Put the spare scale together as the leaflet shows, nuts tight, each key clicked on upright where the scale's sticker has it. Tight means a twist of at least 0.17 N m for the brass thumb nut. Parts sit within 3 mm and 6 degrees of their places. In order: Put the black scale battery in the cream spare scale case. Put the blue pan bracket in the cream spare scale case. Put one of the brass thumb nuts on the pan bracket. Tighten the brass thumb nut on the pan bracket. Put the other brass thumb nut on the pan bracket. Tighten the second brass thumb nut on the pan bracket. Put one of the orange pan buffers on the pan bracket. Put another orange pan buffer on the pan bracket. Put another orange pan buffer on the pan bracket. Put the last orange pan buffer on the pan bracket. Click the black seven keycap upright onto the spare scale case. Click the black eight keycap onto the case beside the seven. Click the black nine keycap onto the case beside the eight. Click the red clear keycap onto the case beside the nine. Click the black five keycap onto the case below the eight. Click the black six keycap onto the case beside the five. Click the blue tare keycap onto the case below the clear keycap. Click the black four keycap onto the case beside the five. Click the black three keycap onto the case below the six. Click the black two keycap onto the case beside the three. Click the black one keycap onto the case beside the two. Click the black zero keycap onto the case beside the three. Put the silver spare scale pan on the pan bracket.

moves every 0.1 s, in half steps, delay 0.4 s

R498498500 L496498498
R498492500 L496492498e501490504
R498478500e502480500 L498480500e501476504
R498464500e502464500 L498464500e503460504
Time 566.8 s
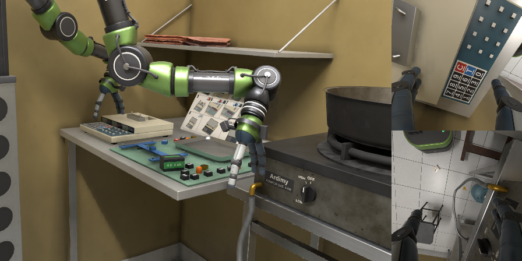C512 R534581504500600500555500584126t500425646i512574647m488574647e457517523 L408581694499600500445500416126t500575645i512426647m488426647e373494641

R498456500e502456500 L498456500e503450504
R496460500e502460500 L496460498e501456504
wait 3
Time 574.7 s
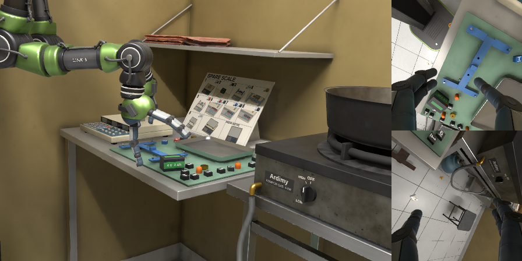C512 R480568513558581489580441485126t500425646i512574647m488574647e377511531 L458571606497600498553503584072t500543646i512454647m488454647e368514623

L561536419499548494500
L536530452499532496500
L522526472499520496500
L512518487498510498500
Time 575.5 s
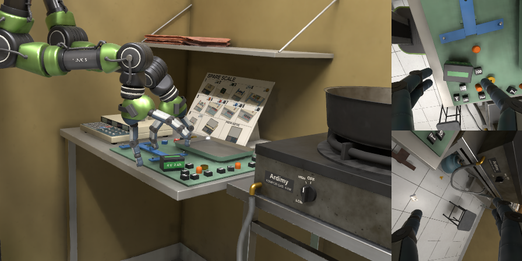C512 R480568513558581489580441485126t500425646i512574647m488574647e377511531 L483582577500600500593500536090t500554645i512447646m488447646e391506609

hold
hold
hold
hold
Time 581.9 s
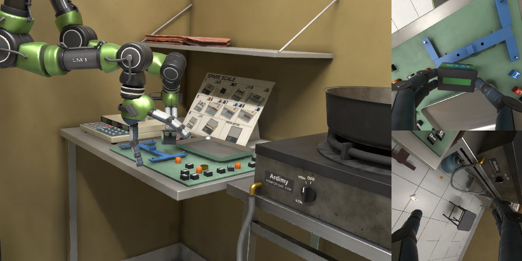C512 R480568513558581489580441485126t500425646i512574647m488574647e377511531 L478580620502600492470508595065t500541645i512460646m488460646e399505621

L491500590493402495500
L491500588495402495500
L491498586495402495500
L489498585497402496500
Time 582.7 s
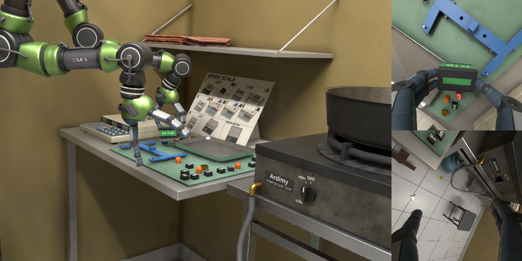C512 R480568513558581489580441485126t500425646i512574647m488574647e377511532 L476581647515599493403516520065t500541645i512460646m488460646e402503634

L467482583496402498500
L464478582496402500500
L461474584496402501500
L461470584496402501500
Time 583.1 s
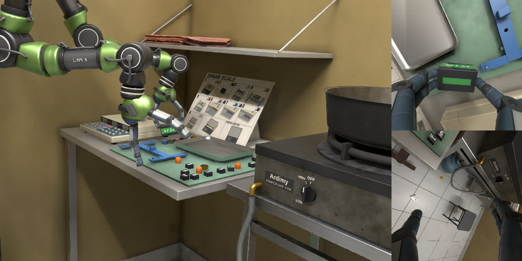C512 R480568513558581489580441485126t500425646i512574647m488574647e377511532 L474581660519598500407518469065t500541645i512460646m488460646e399504640

L457468585494402501500
L453466589492402501500
L448466590490402503500
L446468594490402503500
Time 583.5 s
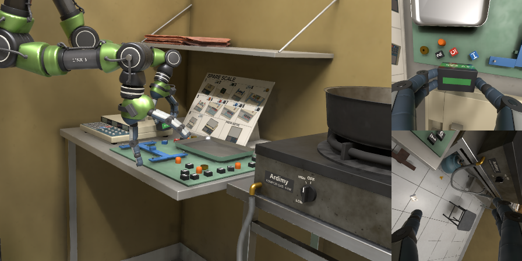C512 R480568513558581489580441485126t500425646i512574647m488574647e376511532 L469578671517598507430517430065t500541645i512460646m488460646e395505644

L446470596488400502500
L447474602488400502500
L452476609488402502500
L458486610486406502500
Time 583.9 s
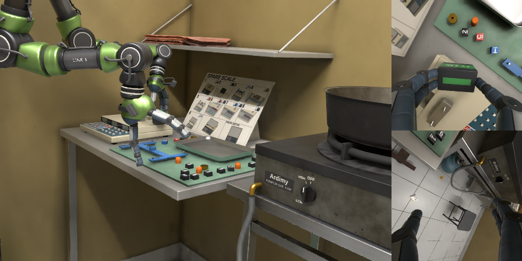C512 R480568513558581489580441485126t500425646i512574647m488574647e377511532 L462574685511599510475513404065t500541645i512460646m488460646e389507648

L465498606485414504500
L471510587485430504500
L479516568487448504500
L485520542492468503500
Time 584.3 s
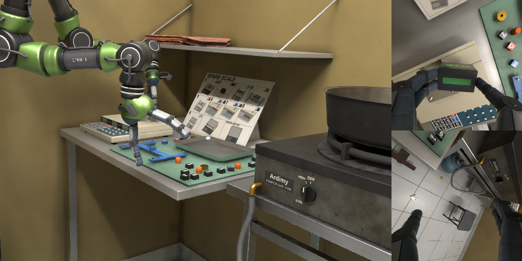C512 R480568513558581489580441485126t500425646i512574647m488574647e377511532 L454570704504600507533505406065t500541645i512460646m488460646e385506655

L491520523496482501500
L495516509
L496512501
L496508500
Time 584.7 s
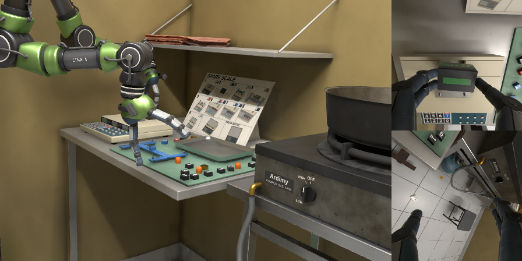C512 R480568513558581489580441485126t500425646i512574647m488574647e377511532 L450573716500600500561500421065t500541645i512460646m488460646e385503662

L496504500
hold
hold
hold
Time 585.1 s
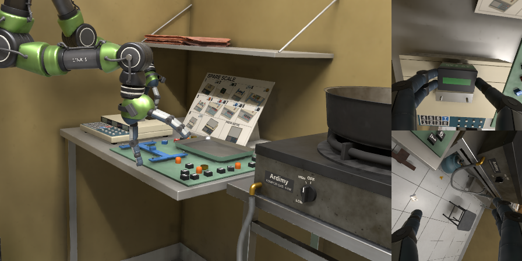C512 R480568513558581489580441485126t500425646i512574647m488574647e377511532 L449575717500600499564499423065t500541645i512460646m488460646e386502664

hold
hold
L499496496
L501496494
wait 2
L499496496
hold
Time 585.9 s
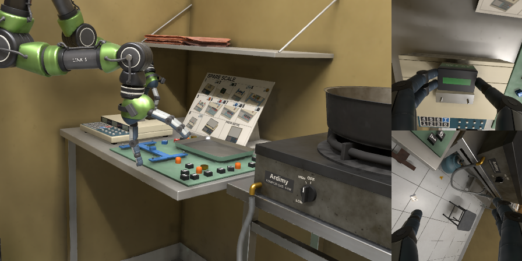C512 R480568513558581489580441485126t500425646i512574647m488574647e377511532 L449576717500600499564499423065t500541645i512460646m488460646e386503664

hold
hold
hold
L498500500500498500500
L500506500
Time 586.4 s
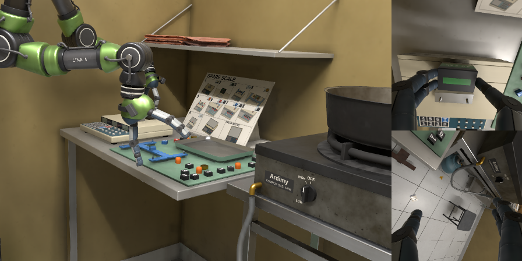C512 R480568513558581489580441485126t500425646i512574647m488574647e377511532 L449576717500600499564499423065t500541645i512460646m488460646e385503664

L500510502500496500500
L500512500
L498510500
L498512500
L498514500
L498496500
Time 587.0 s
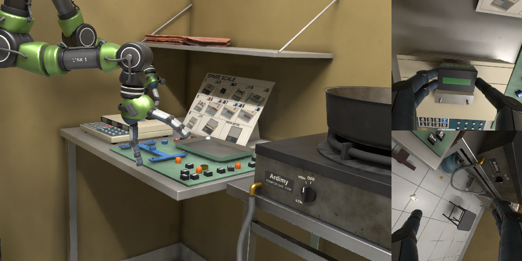C512 R480568513558581489580441485126t500425646i512574647m488574647e377511532 L449577717500600499565499424065t500541645i512460646m488460646e386502664

hold
hold
hold
hold
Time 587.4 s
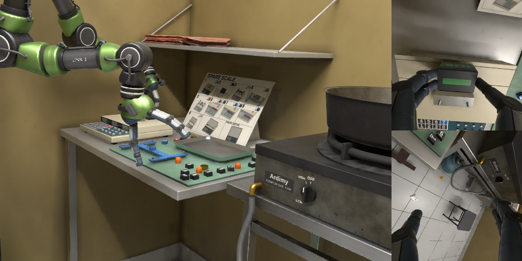C512 R479568513558581489580441485126t500425646i512574647m488574647e377511531 L449578717500600499566499424064t500541645i512460646m488460646e386502664

hold
L496492500
L498490500
hold
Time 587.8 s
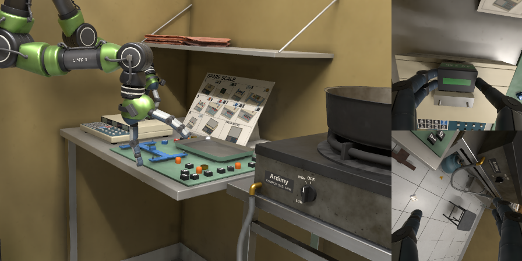C512 R480568513558581489580441485126t500425646i512574647m488574647e377511531 L450578717500600499565499424065t500541645i512460646m488460646e386502664

hold
hold
L498494498
hold
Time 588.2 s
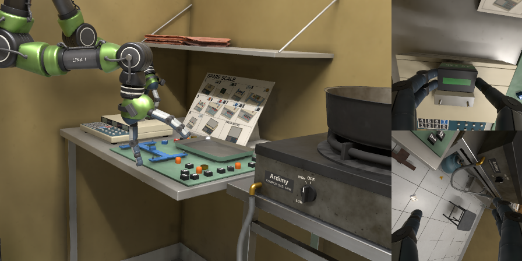C512 R480568513558581489580441485126t500425646i512574647m488574647e377511532 L449578717500600499565499424065t500541645i512460646m488460646e386502664

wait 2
L497498496498502504500
L497502494495502505500
L497506492
L497508494
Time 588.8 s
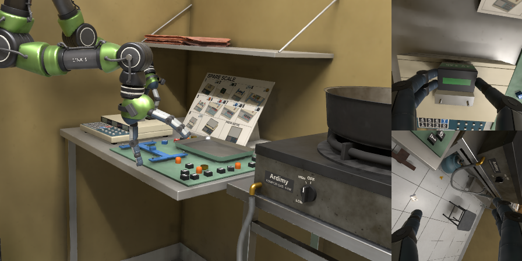C512 R480568513558581489580441485126t500425646i512574647m488574647e377511532 L449577718500600499565499424065t500541645i512460646m488460646e386502664

L497510496
L498514498
L498496498
hold
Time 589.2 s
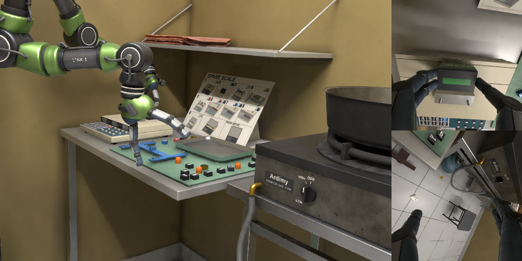C512 R480568513558581489580441485126t500425646i512574647m488574647e377511531 L449578717498600497565499424065t500541645i512459646m488460646e387501665

hold
hold
hold
hold
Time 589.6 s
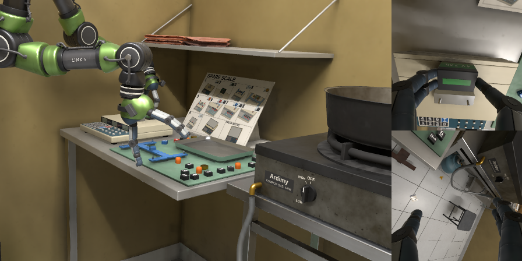C512 R479568513558581489580441485126t500425646i512574647m488574647e377511531 L449578717498600497565499424065t500541645i512460646m488460646e387501666

L498492498
L498490498
hold
L500492498
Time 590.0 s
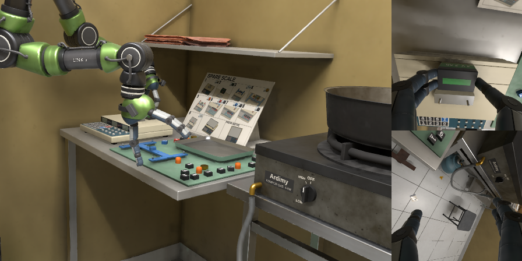C512 R480568513558581489580441485126t500425646i512574647m488574647e377511531 L449578717498600497565499424065t500541645i512460646m488460646e387501665

hold
hold
hold
hold
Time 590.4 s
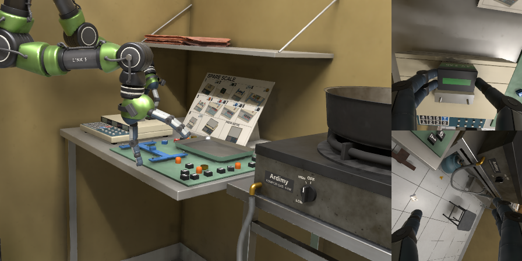C512 R480568513558581489580441485126t500425646i512574647m488574647e377511532 L449577717498600497565499424065t500541645i512459646m488460646e387501665

L498498500498500502500
L498502500498500504500
L500506500
L500510498
L500512498
L500512496
L500512498
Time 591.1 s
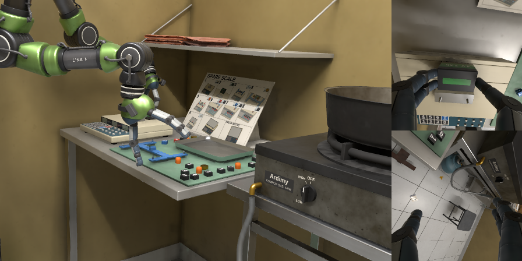C512 R480568513558581489580441485126t500425646i512574647m488574647e377511532 L449577717497600496565499424065t500541645i512459646m488460646e387501666

L500512498
L500512500
L500512498
L500512498
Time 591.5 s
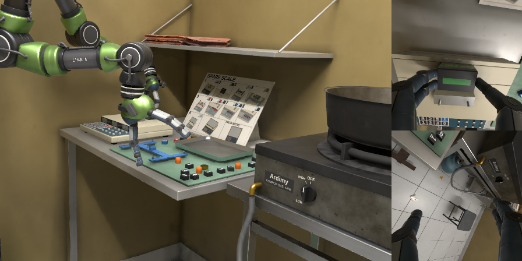C512 R480568513558581489580441485126t500425646i512574647m488574647e377511531 L449580717496600496565499424065t500541645i512459647m488460646e388500667

L498512498
L498510500
L500506500
hold
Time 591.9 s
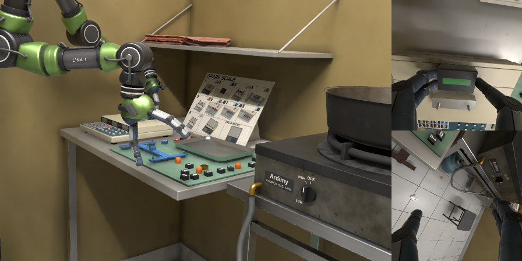C512 R480568513558581489580441485126t500425646i512574647m488574647e377511531 L449582717496600495565499424065t500541645i512459647m488460646e389499668

hold
hold
hold
L500498500t500491499i500508499m500508499
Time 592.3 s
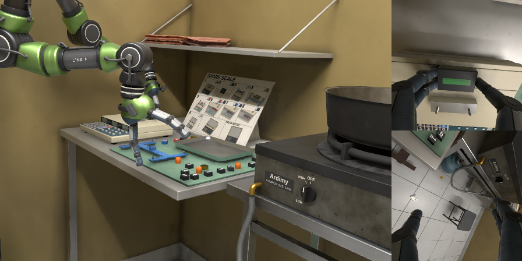C512 R480568513558581489580441485126t500425646i512574647m488574647e377511531 L449584717496600495565499424065t500541645i512459647m488460646e389499668

Lt500499500i500500501m500500501
Lt500501500i500498500m500499500
Lt500502500i500497500m500497500
Lt500503500i500496500m500497500
L498500498t500508500i500493500m500493500
Lt500508500m500493500
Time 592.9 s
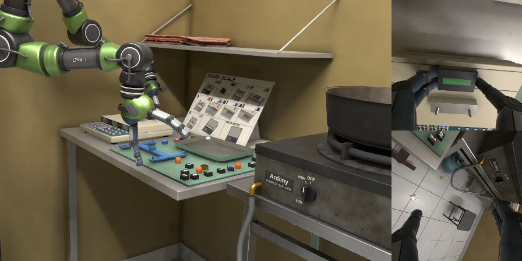C512 R480568513558581489580441485126t500425646i512574647m488574647e377511531 L449584717496600496565499424068t500543645i512458647m488458647e390499669

Lt500505500i500495500
Li500496500
hold
L498486498t500491500i500508500m500508500
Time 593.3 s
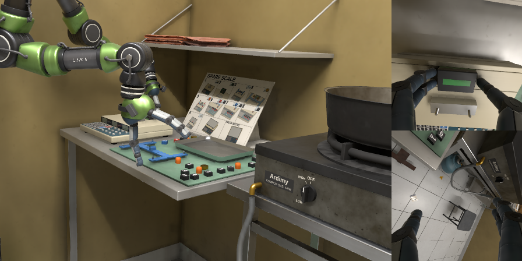C512 R480568513558581489580441485126t500425646i512574647m488574647e377511532 L449584717496600496565499424080t500549645i512453647m488452647e390499669

L499464496t500487500i500511500m500512500
L501450478t500487500i500511500m500512500
L504448448t500488500i500512500m500512500
L512460407502500500500t500488500i500512500m500512500
L518470369504500500500t500488500i500512500m500512500
